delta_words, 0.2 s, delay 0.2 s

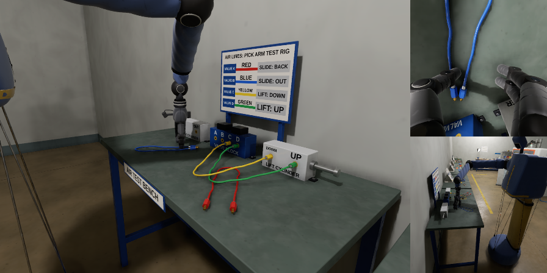R -119 311 1085, -1 100 7, -14 -7 99, 77, tips 0 -50 176, 15 50 178, -15 50 178. Base. Camera 336, 0 25 97, 100 0 0

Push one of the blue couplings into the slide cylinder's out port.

R right 4 near 28 tipaway 0 open 2t500498501i500500500m500500500 B500500500
